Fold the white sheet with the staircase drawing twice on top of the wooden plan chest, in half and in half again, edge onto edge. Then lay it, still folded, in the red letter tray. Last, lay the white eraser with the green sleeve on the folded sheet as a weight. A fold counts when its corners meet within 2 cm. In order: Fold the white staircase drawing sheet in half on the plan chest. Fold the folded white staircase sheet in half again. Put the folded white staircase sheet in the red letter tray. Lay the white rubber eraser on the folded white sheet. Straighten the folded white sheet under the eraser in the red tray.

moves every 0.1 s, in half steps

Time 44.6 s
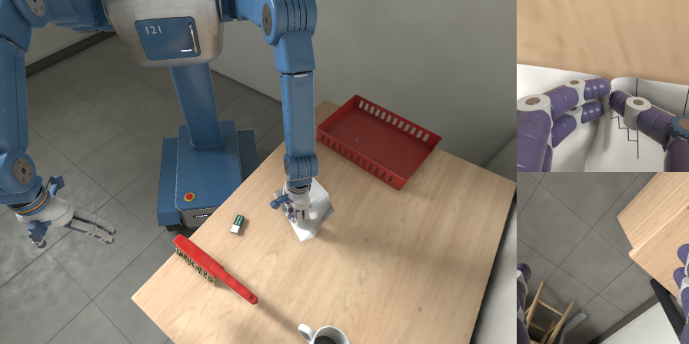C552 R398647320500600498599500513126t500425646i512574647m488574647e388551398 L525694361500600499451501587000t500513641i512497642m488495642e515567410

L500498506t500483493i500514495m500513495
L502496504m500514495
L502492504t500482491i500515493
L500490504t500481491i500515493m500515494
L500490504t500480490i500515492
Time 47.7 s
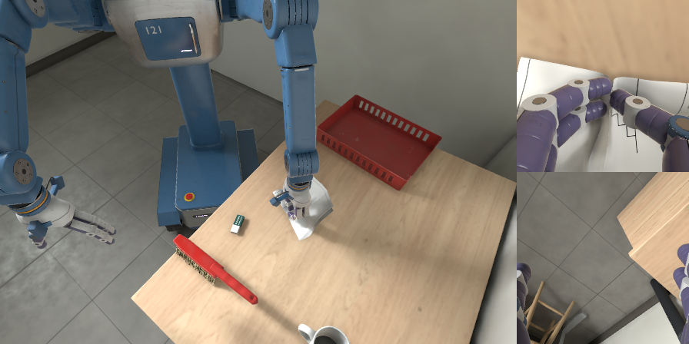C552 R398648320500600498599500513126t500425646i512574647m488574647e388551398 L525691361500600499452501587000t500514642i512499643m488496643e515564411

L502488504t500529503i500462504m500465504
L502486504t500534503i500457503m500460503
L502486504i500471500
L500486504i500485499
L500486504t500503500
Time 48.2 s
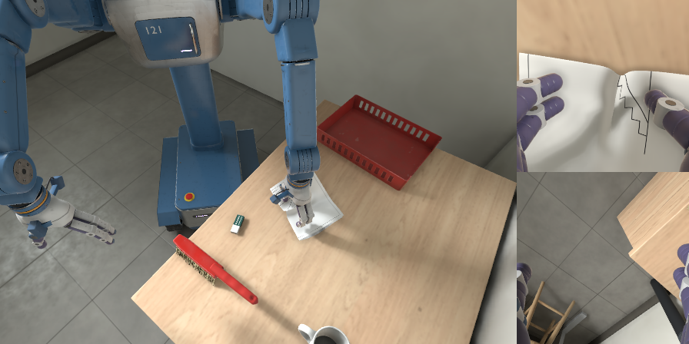C552 R398648320500600498599500513126t500425646i512574647m488574647e388551398 L525688361500600499451501587074t500547645i512456647m488456647e515562412

L502486504
L502486504
L502486504
L500486504
L500490504
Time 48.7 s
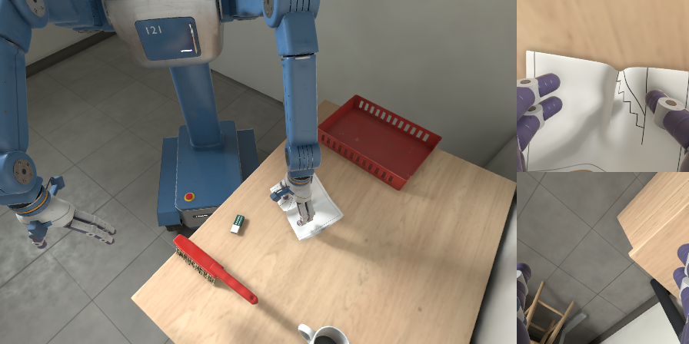C552 R398648320500600498599500513126t500425646i512574647m488574647e388551398 L525685361500600499451501587075t500547645i512454647m488455647e516559413

hold
hold
L502496516500510500500t500506500i500494500m500494500
L502494528500518500500t500516500i500483500m500483500
L502496522500512498500t500515500m500484500
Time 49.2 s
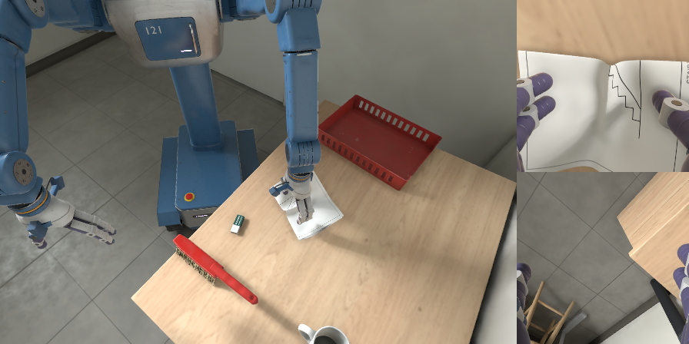C552 R398648320500600498599500513126t500425646i512574647m488574647e388551398 L525684364500600499459501591096t500557646i512444647m488444647e517558414

L502502510500504498500t500511500
L502510504
L502516504
L502520504
L500520504
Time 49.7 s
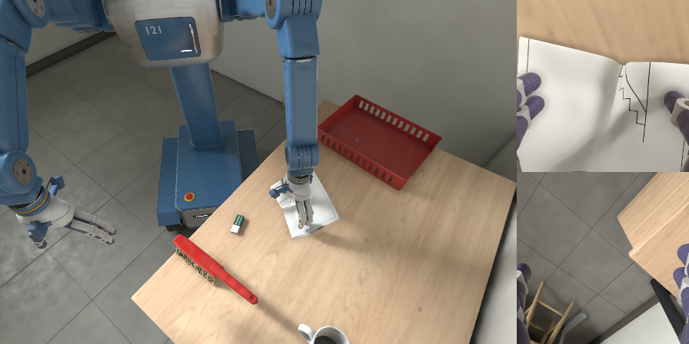C552 R398648320500600498599500513126t500425646i512574647m488574647e388551398 L525688364500600499459501591110t500565646i512438647m488438647e517560413

L500520504
L502518504t500499500
L502516504
L502512504
L500508504
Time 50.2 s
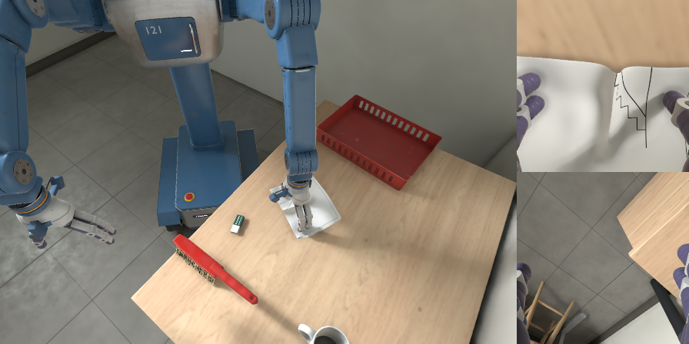C552 R398648320500600498599500513126t500425646i512574647m488574647e388551398 L525693364500600499459501591109t500564646i512437647m488438647e516564411

L500506504
L502506504
L502506504
hold
Lm500499500
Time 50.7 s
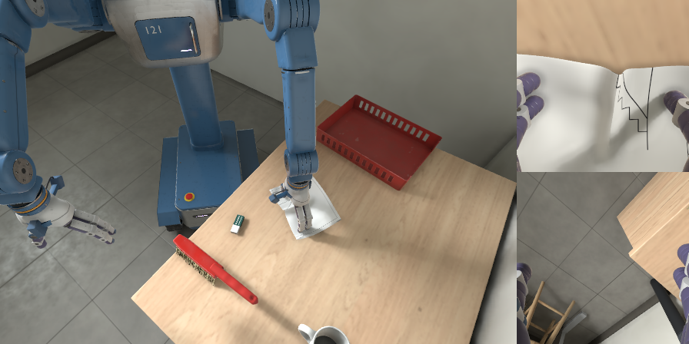C552 R398648320500600498599500513126t500425646i512574647m488574647e388551398 L525693364500600500459500591110t500565645i512437647m488437647e516565411

hold
hold
hold
L500498504500500500500
hold
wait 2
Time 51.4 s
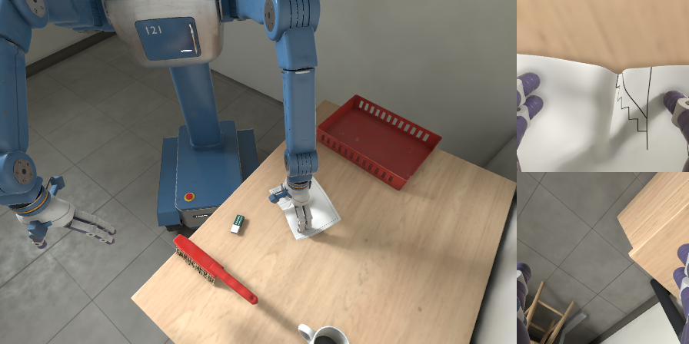C552 R398648320500600498599500513126t500425646i512574647m488574647e388551398 L525693364500600500459500591110t500564645i512437647m488437647e516565411

L498498504
Lt500499500m500501499
L500498504
hold
Li500499500m500499500
L502500504t500509501i500490500m500492501
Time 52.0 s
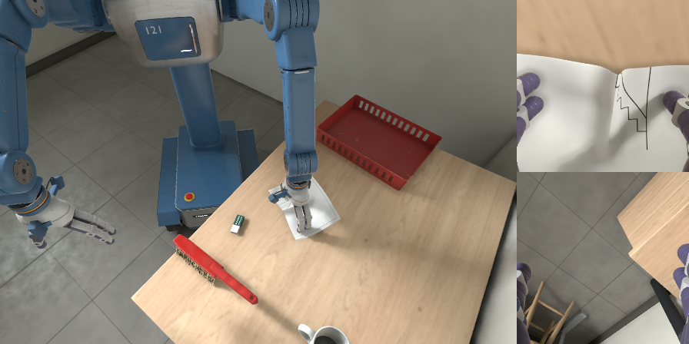C552 R398648320500600498599500513126t500425646i512574647m488574647e388551398 L524693364500600500459500591109t500564645i512437647m488437646e516565411

L504504506t500510501
Lt500511499i500492500m500491500
L504506506t500508498
Lt500504499
Lt500501500m500498500
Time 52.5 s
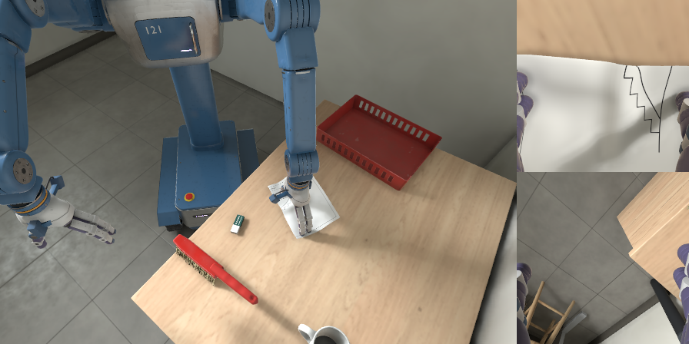C552 R398648320500600498599500513126t500425646i512574647m488574647e388551398 L525694364500600500459500591126t500576645i512426647m488427647e516565411

L500504506
hold
Lm500499500
Lt500499500
L502502506
L502494506
L502486504
L500478504
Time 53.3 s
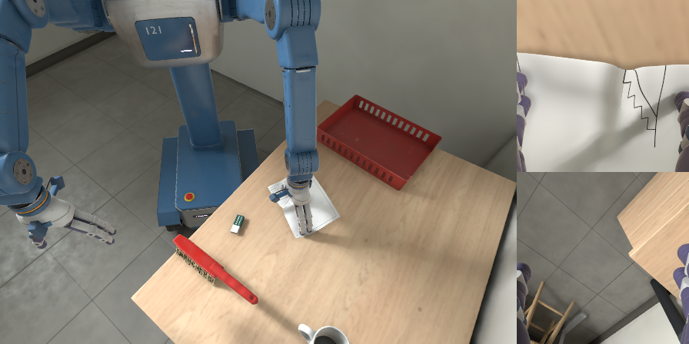C552 R398648320500600498599500513126t500425646i512574647m488574647e388551398 L525692364500600500459500591126t500575646i512426647m488425647e516564411

L500474506m500501500
L500470508
L498470510
L496474514
L494480520
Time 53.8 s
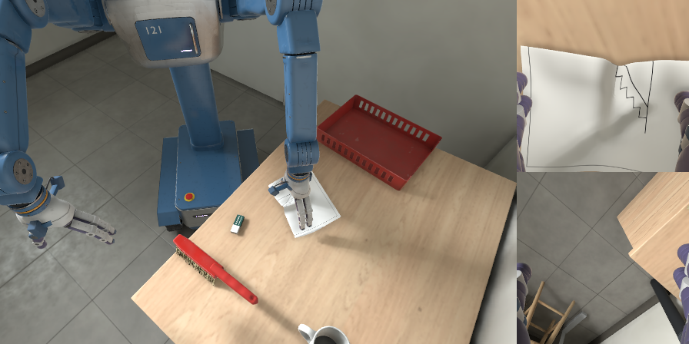C552 R398648320500600498599500513126t500425646i512574647m488574647e388551398 L524686366500600499459500591126t500575646i512426647m488426647e517558414

L494488518
L496494516
hold
hold
L498506504500502500500
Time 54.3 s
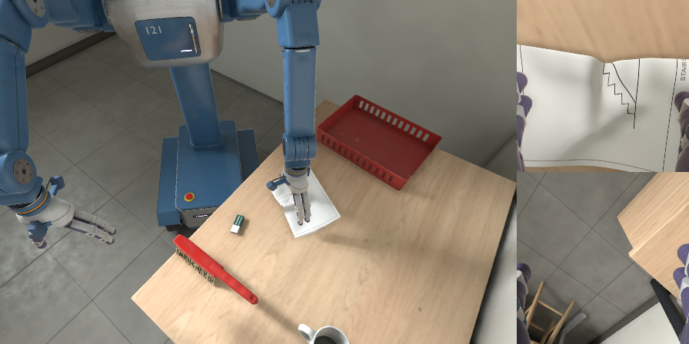C552 R398648320500600498599500513126t500425646i512574647m488574647e388551398 L523684368500600500459500591126t500575646i512426647m488426647e517556415

L494516502502504500500
L496520502
L500522504
L502522504
L502520504
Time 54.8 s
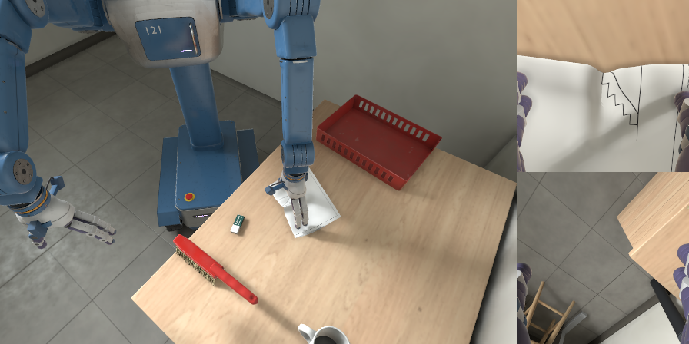C552 R398648320500600498599500513126t500425646i512574647m488574647e388551398 L522689368500600501461499592126t500575646i512426647m488426647e516560412

L502516504
L500512504
L500510504
L502506504
L502504504
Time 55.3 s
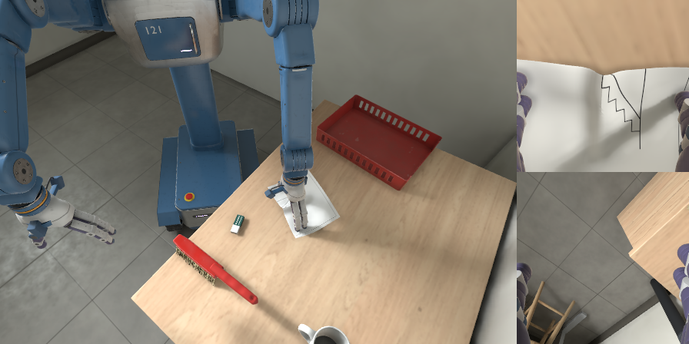C552 R398648320500600498599500513126t500425646i512574647m488574647e388551398 L522693368500600500461500592126t500575645i512425647m488426647e515563411

hold
L502504504i500501500
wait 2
L500506504500500500500t500494500i500507500m500506500
Lt500487500i500513500m500512500
Li500513501m500512500
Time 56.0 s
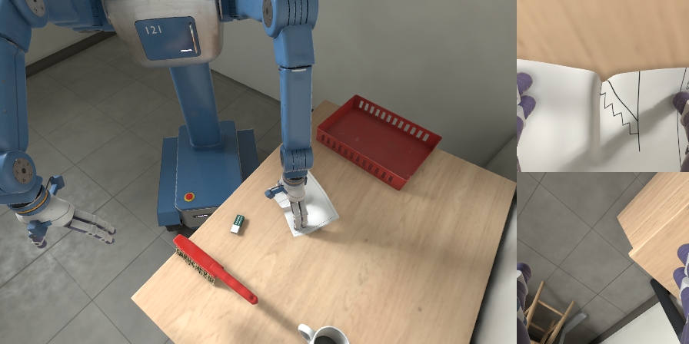C552 R398648320500600498599500513126t500425646i512574647m488574647e388551398 L522694367500600500461500592121t500571644i512433646m488431646e515564411

R500498504 Lt500487501i500514501m500513501
L500504506t500489501i500512501m500514501
Lt500496502i500507501m500508501
Lt500503501i500507501m500508501
Lt500501501i500503501m500504501
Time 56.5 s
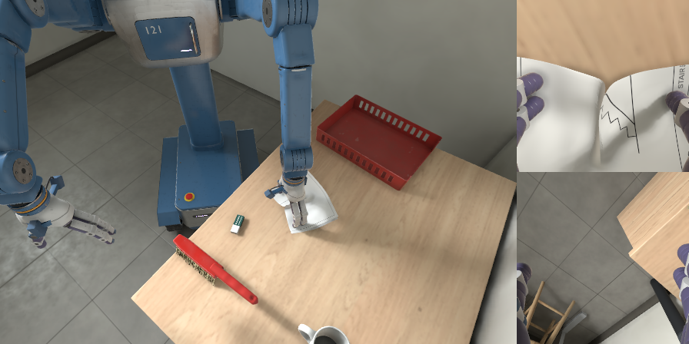C552 R398647320500600498599500513126t500425646i512574647m488574647e388551398 L522694367500600500461500592110t500567645i512440646m488438646e515563411

Lt500493502i500507501m500508502
Lt500486503i500511502m500512502
Lt500482503i500514502m500515502
Li500513501
Lt500486501i500511500m500512501
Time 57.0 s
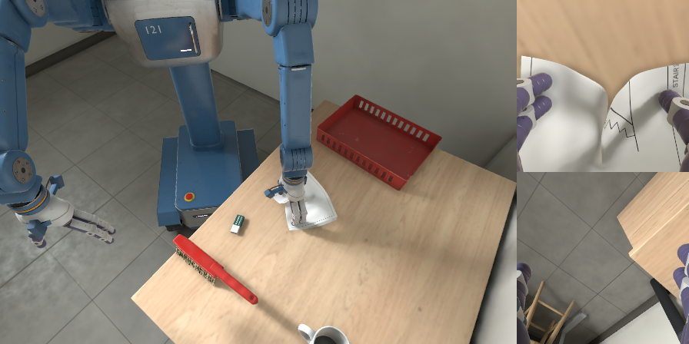C552 R397647320500600498599500513126t500425646i512574647m488574647e388551398 L522693367500600500461500592095t500560647i512448647m488445647e515563411

Lt500487500i500509500m500511500
Lt500487500i500509500m500511500
Lt500488500i500509500m500511500
Lt500491500
Lt500494500i500505500m500508500
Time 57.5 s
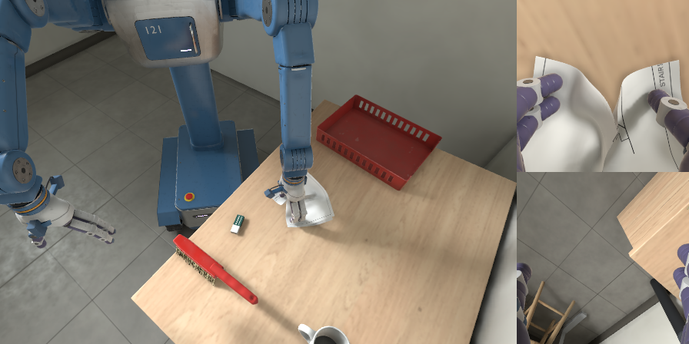C552 R397647320500600498599500513126t500425646i512574647m488574647e388551398 L522693367500600500461500592078t500550647i512457647m488453647e515563411

Lt500496499
Lt500497499
Lt500494500i500505500m500508500
L502506508t500489500i500509500m500512500
L504506508t500485499i500512499m500515499
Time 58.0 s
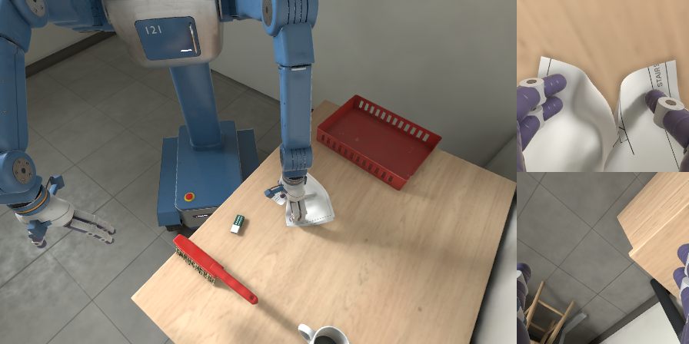C552 R398647320500600498599500513126t500425646i512574647m488574647e388551398 L522693367500600499461501592069t500546646i512462646m488457646e515563411

Lt500486499i500511499m500514499
Lt500486499i500510499m500515499
Lt500487498i500509499m500515499
Lt500491499
Li500504500m500510500
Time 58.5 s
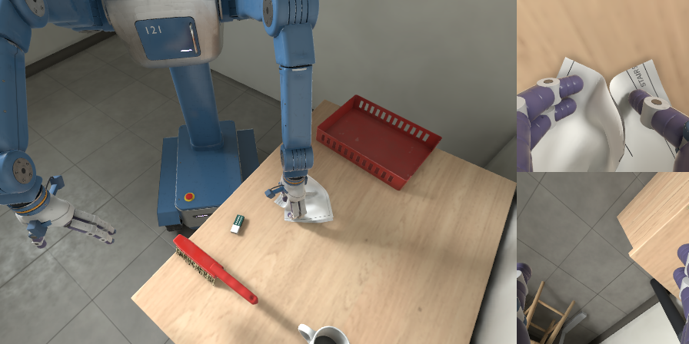C552 R398647320500600498599500513126t500425646i512574647m488574647e388551398 L522693367500600500461500592042t500532644i512476645m488469645e515563411

Lt500498500
Lt500499500i500500501m500506500
Lm500505500
Lt500500501i500499501
Lt500501501i500498501m500504501
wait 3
L500506506t500499500i500499500m500505500
L498504506t500495499i500503499m500508499
Lt500490498i500506499m500511498
Lt500487497i500508498m500513497
